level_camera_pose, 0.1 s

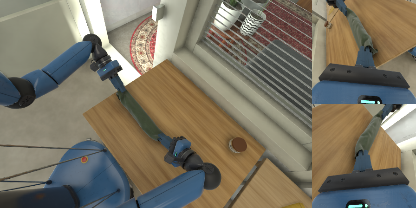R 84 624 155, -54 54 64, 19 -67 72, 2. L -95 622 366, 54 54 -64, -75 66 -8, 2. Base. Camera 679, 9 90 43, 100 -9 0
R521656289446554564519433572002 L476656341554554436425566492002 B500500500

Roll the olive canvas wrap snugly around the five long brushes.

R520656288446554564519433572000 L475656341554554436425566492003
